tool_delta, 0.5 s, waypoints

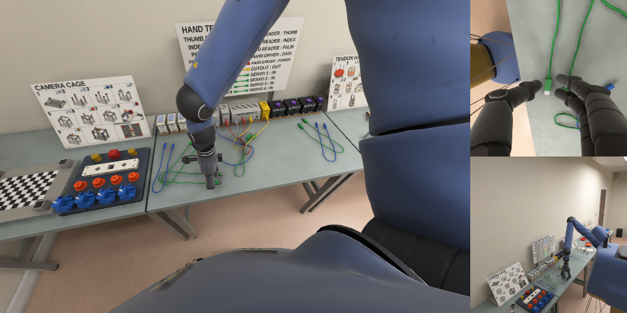R -95 569 326, -1 100 0, -8 0 100, 24, tips 0 -24 176, 15 22 178, -15 22 178. Base. Head -12 52. Camera 614, 0 79 61, 100 0 0

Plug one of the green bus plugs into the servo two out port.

R500499504500500498501t500500500i500500500m500499499 B500500500
